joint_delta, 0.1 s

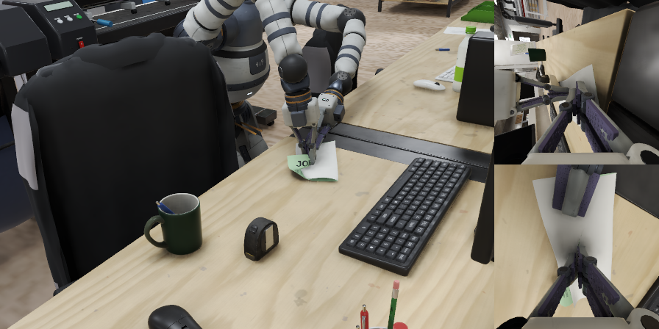R joints 147 4 -15 102 29 -28 31, 437 -302 20, 18 5 -98, 92 35 19, 2. L joints 100 2 62 81 19 -6 -17, 402 -225 18, 9 -89 -44, -6 44 -90, 0. Torso joints 429. Camera 982 -1301 594, -53 71 -46, 81 58 -4

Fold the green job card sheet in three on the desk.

R495501504487501493501538 L505495494495502502503500 T499
